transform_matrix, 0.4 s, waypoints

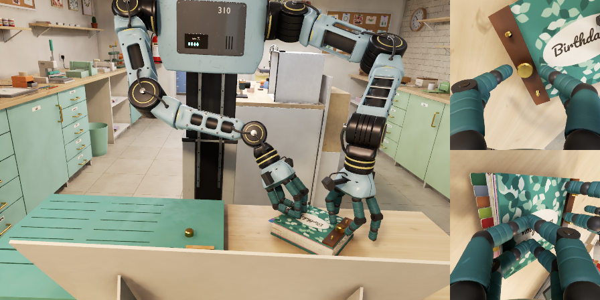R 385 240 47, 39 51 -77, 47 61 64, 0, tips 18 0 127, 19 7 132, -19 8 133, -19 1 128. L 451 340 59, 0 0 -100, -91 -41 0, 30, tips 18 23 131, 19 -23 131, -19 -56 131, -19 56 131. Base. Camera 1062 40 441, -94 2 -33, 0 100 4
right matrix: -0.792 0.468 0.391 0.385 0.610 0.610 0.506 0.240 -0.002 0.639 -0.769 0.047; gripper: 0.000; thumb: 0.018 0.000 0.127; index: 0.019 0.007 0.132; middle: -0.019 0.008 0.133; ring: -0.019 0.001 0.128
left matrix: 0.408 -0.913 -0.004 0.451 -0.913 -0.408 0.002 0.340 -0.004 0.003 -1.000 0.059; gripper: 0.030; thumb: 0.018 0.023 0.131; index: 0.019 -0.023 0.131; middle: -0.019 -0.056 0.131; ring: -0.019 0.056 0.131
base: 0.000 0.000 0.000

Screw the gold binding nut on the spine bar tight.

right matrix: -0.792 0.470 0.391 0.385 0.611 0.611 0.503 0.239 -0.002 0.637 -0.771 0.044; thumb: 0.018 0.016 0.117; index: 0.019 -0.029 0.105; middle: -0.019 -0.029 0.105; ring: -0.019 0.028 0.108
left matrix: 0.979 -0.204 -0.006 0.440 -0.204 -0.979 -0.003 0.328 -0.005 0.004 -1.000 0.060; gripper: 0.029; thumb: 0.019 0.023 0.131; index: 0.019 -0.022 0.131; middle: -0.019 -0.056 0.132; ring: -0.019 0.055 0.131
